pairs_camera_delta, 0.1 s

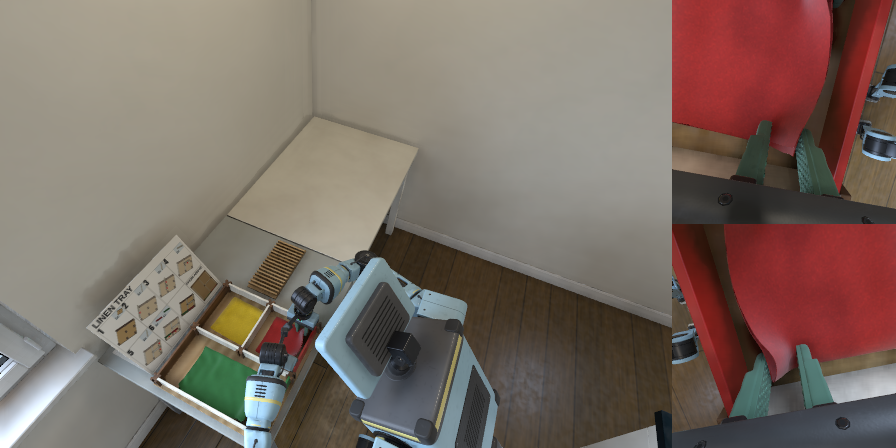R -131 413 1414, -9 72 69, -91 -34 24, 25. L -185 504 1334, 7 44 89, 91 34 -24, 25. Base. Camera 2191, 4 -64 -77

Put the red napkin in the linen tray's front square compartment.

R: position x=+4 y=+1 z=-1 rotation rx=+0.0 ry=+0.1 rz=-0.1 | L: position x=+3 y=+2 z=-1 rotation rx=+0.1 ry=+0.0 rz=-0.1 | base forward=+0 left=+0 turn_left=+0.0
